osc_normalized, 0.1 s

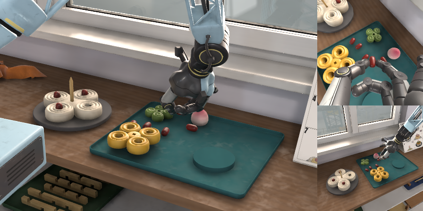R 700 -206 102, 39 39 -83, 71 -70 0, 14, tips 0 -13 176, 30 124 157, 0 25 180, -30 -25 119. Camera -548 -597 716, 85 31 -42, 35 -94 2

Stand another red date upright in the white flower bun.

[0.004, 0.042, 0.050, -0.058, 0.047, 0.033, 1.00, 0.000, 0.000, 0.000, 0.000, 0.000, 0.000, 0.000, 0.000, 0.000, 0.000, 0.000, 0.000]
